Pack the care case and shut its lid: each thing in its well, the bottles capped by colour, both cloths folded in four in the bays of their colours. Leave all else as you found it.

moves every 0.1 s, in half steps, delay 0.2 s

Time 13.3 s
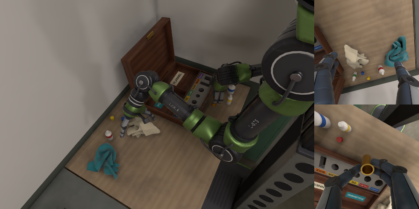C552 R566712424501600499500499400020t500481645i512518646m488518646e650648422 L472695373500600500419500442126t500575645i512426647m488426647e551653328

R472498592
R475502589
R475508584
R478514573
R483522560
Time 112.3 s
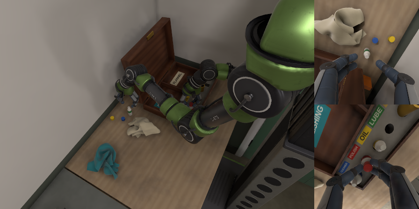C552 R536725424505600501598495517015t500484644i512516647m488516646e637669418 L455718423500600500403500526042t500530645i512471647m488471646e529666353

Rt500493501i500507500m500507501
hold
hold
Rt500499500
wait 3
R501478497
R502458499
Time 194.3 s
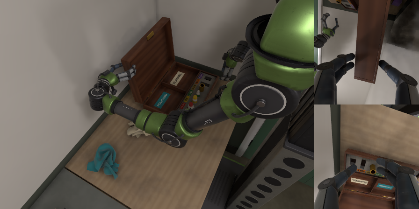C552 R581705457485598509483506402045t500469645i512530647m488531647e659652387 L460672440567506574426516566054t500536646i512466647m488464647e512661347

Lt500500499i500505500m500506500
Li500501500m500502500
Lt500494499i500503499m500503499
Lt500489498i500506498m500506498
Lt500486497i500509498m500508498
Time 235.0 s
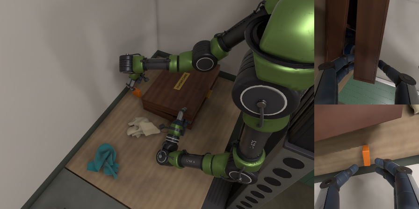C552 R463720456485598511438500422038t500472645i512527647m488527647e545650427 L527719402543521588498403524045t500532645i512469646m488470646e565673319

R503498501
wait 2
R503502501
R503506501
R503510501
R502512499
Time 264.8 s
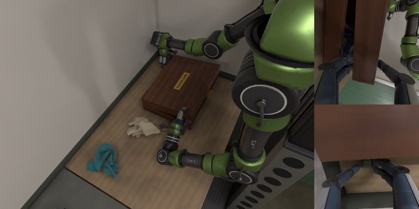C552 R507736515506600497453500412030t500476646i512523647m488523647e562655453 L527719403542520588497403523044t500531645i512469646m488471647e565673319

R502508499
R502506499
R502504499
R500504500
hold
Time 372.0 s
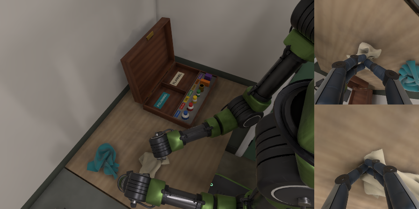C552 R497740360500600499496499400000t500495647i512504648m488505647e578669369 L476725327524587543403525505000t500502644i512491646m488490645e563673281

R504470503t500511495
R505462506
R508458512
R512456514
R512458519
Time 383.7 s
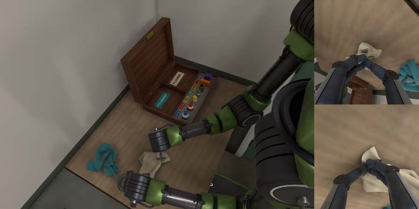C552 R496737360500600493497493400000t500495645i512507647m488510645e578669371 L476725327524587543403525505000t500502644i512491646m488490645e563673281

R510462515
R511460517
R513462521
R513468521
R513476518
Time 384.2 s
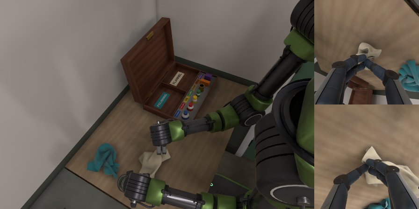C552 R498730362500600493497493400000t500496645i512507647m488510645e581670372 L476725327524587543403525505000t500502644i512491646m488490645e563673281

R510484511
hold
hold
hold
hold
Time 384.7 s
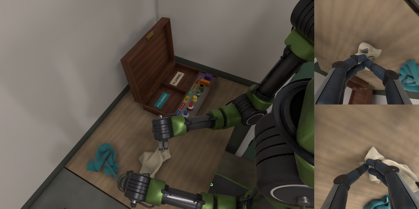C552 R500725365500600493497493400000t500496645i512507647m488510645e583671373 L476725327524587543403525505000t500502644i512491646m488490645e563673281

hold
hold
hold
R500490504501496502500 L502488504499500503500
R500478509500494504500 L501476506
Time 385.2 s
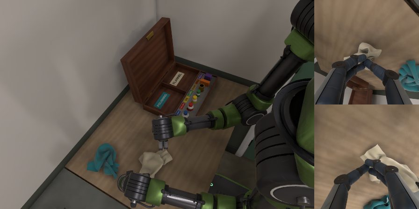C552 R500725365500600493497493400000t500498644i512505647m488510645e583671373 L476725327524587543403525505000t500502644i512491646m488490645e563673281

R500464513501490506500 L501464511496500506500
R500456518502488508500 L501456515497500508500
R501450520503486510500 L500450518496500509500
R501448520501486511500 L500448518496498509500
R501448520501486511500 L500448518496498509500
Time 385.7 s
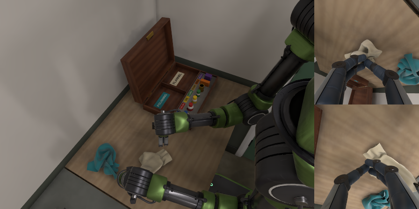C552 R499720367497600493502493400000t500498644i512505647m488510645e585671374 L475720328521588542402522504000t500502644i512491646m488490645e563673280

R501450520500486509500 L500448518497500508500
R501450520500488509500 L500448518497500508500
R501448520500488509500 L499448516497500508500
R501448520503486510500 L500448518496500509500
R501448520503486510500 L499448516496500509500
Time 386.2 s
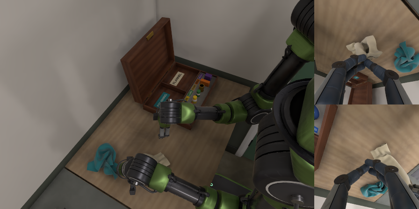C552 R499709372490599493513494401000t500498644i512505647m488510645e589672375 L475709332515591539401515503000t500502644i512491646m488490645e562673279

R501450520503486510500 L500450518496498509500
R499448521501488511500 L499448516497498508500
R499448521501486511500 L500448518497500508500
R498448519501486511500 L499448516496500509500
R500450518502486508500 L499448516496500509500
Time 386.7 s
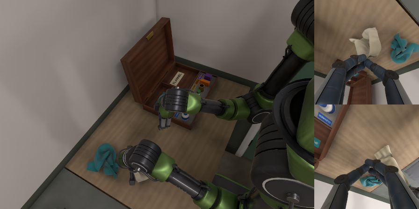C552 R498697377483598493524497403000t500498644i512505647m488510645e591673376 L474697336508593536400508502000t500502644i512491646m488490645e560674279

R501450520502488508500 L499448516496498509500
R501448520500486509500 L497448517496500511500
R501448520501486511500 L500448518497500508500
R501450520501486511500 L499450516497500508500
R500450518503488510500 L499450516496498509500
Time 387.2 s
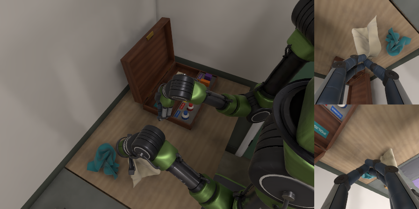C552 R497686381477597491534499406000t500498644i512505647m488510645e591673377 L473686340501594534400501501000t500502644i512491646m488490645e555674281

R500454518502488508500 L501454515496500509500
R499458516502488508500 L500458513497500508500
R500468513501492506500 L500466509498500505500
R500476509500494504500 L502476508
L502484504499500503500
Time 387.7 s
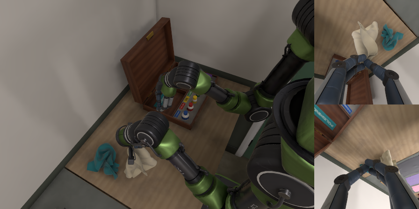C552 R497676385472595490543503410000t500498644i512505647m488510645e591673378 L472676343495595531400495501000t500502644i512491646m488490645e550674284

R501492502
hold
hold
hold
hold
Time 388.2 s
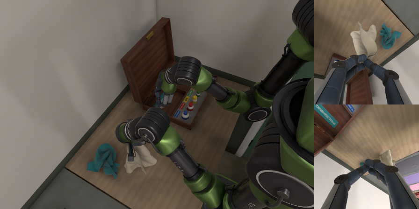C552 R497673386471595489544504410000t500498644i512505647m488510645e590672378 L472673344494595531400493501000t500502644i512491646m488490645e548674286

hold
hold
hold
hold
hold
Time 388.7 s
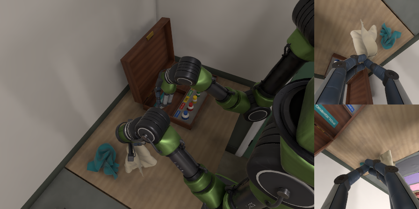C552 R497673386471595489544504410000t500498644i512505647m488510645e590672378 L472673344494595531400493501000t500502644i512491646m488490645e548674286

hold
hold
hold
R507510501496496504500t500501499i500497498m500502500 L504496503498500501500
R512524501494492510500t500485502i500512501m500513502 L504494504496500502500
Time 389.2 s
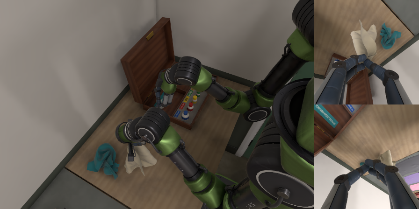C552 R497673386471595489544504410000t500498644i512505647m488510645e590672378 L472673344494595531400493501000t500502644i512491646m488490645e548674286

R517542503489490514500t500468503i500529501m500526502 L505490506495502503500
R521552505487488515500t500465502i500532501m500529501 L508486507495502503500
R522558504485486519500t500472499i500528499m500521500 L508484507493502504500
R522560504485484519500 L506482508493502504500
R524560504485484519500t500493499i500508499 L506484508492504502500
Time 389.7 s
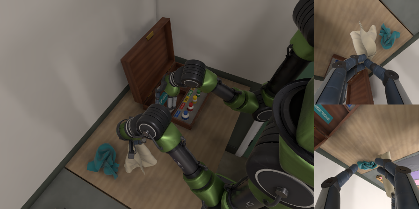C552 R499681386465592481550502413050t500467647i512531648m488536647e600674379 L473672345493596528400492502000t500502644i512491646m488490645e547674287

R524560504485484519500 L506484508494504501500
R521562503485484519500 L506484508493504504500
R521562503485486519500 L506484508493502504500
R521560503484486521500 L506484508493502504500
R522558504485486519500 L505484506495502503500
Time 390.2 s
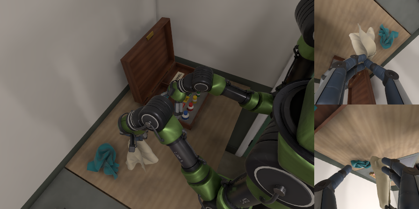C552 R503694387456583466560499420069t500456645i512543647m488542647e618673377 L474668346491597523401490505000t500502644i512491646m488490645e544674290

R521554505487486518500 L505486506495502503500
R518546504487488515500 L504486504495502503500
R514538502491492513500 L504490504494502501500
R510526502492494511500 L504492503
R506516499
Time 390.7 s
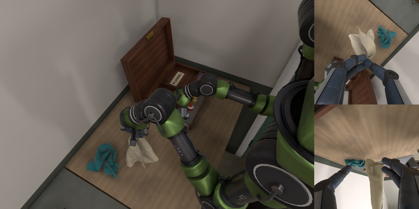C552 R507706387450573453568499427069t500456645i512543647m488542647e627672372 L475666348490598518401488507000t500502644i512491646m488490645e542673293

L502496499
hold
hold
R502498499
hold
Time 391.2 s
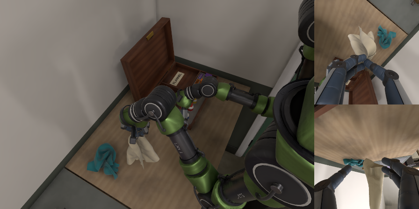C552 R508709387448569450570500428069t500456645i512543647m488542647e629671370 L475665348490598517401489508000t500502644i512491646m488490645e541673294

hold
hold
hold
hold
hold
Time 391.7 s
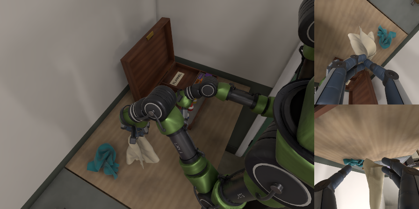C552 R508709387448569450570500428069t500456645i512543647m488542647e629671370 L475665348490598517401489508000t500502644i512491646m488490645e541673294

hold
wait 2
R504498500503502496500t500505500i500495500m500495500 L505508493499502498500
R506496504504504491500t500512500i500488500m500488500 L508518485496506497500
R510494506506506486500t500512500i500488500m500488500 L513528476496508496500
R513494507507506483500t500502500i500498500m500498500 L514534470495510494500
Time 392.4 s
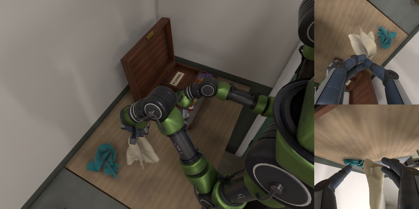C552 R508709388449570451569500428065t500459645i512540647m488540647e629671370 L475666348491598517401489508000t500502644i512491646m488490645e541673294

R513494509508508480500t500506499i500496499m500496499 L516540470494508492500
R513492509507508479500t500501500i500499500m500499500 L516542474493508490500
R514492511507508479500t500505500i500496500m500496500 L517542489496508491500
R513492509507508479500t500501500 L518540504496506493500
R514494511510508479500t500502500 L520538517497504495500
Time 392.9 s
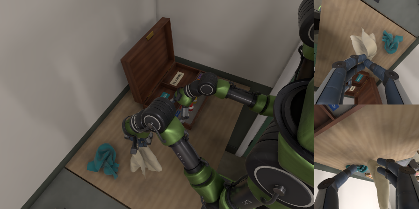C552 R510708389456578456565495425046t500469645i512532646m488531646e627672372 L478673343496599513401494514000t500502644i512491646m488490645e546674288

R514494511510508479500t500506499i500496499m500496499 L522538527498504496500
R513494509510508479500t500500501i500499500m500499500 L522538531498504496500
R513494509507508479500t500498500 L523538533498502496500
R513494507507508479500m500501501 L521538534498502496500
R511494508507510479500 L521538534498502496500
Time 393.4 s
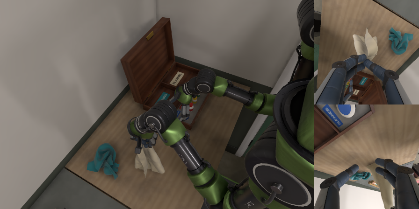C552 R513707392466587464559490420038t500473645i512528646m488528646e624672374 L482682346501599511402499518000t500501644i512491646m488490645e549674286

R506496504511510481500 L521540532498502496500
R504500498509512482500 L520542526498502496500
R501504493510514484500 L516544519
R497506490511516486500 L510544511501500497500
R496506488511516486500 L502542495505498497500i500506498
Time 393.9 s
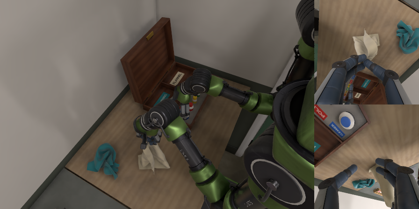C552 R515706393478594472550486415042t500470645i512529646m488529647e618673376 L486692354504600509402503520000t500501644i512491646m488490645e550674286

R494506487511516486500 L494540479509496496500
R494506487511516486500 L487536466511494495500
R494506487511514486500 L484532459513494494500
R496504488511514486500 L482530455512492492500
R496506488511516486500 L482530455512492492500
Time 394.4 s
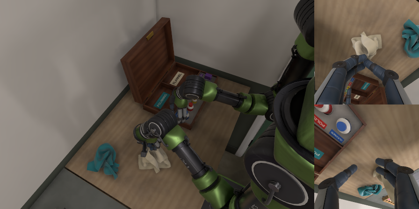C552 R514708392485597481539488409042t500470645i512529646m488529647e612674378 L486700352507599512402505518000t500501644i512492646m488490645e553674282

R493510486512516487500 L483532457512492492500
R490514480510516488500 L485536461513492491500
R484518472509516491500 L485538461513492491500
R480522465507516492500 L486540462514492488500
R478526460506516495500 L484542463514490488500
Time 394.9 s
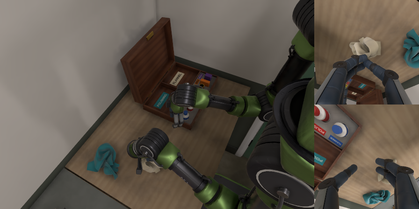C552 R512710388494599491526493404042t500470645i512529646m488529647e605674379 L482708342513596523401510513000t500501644i512493646m488490645e559674278

R477528458506518495500 L485542465514490488500
R477528458507518496500 L487542464514490488500
R477526458507516496500 L487540464514492488500
R479524462505514497500 L487538466513492491500
R480522465504514496500 L489534470512492492500
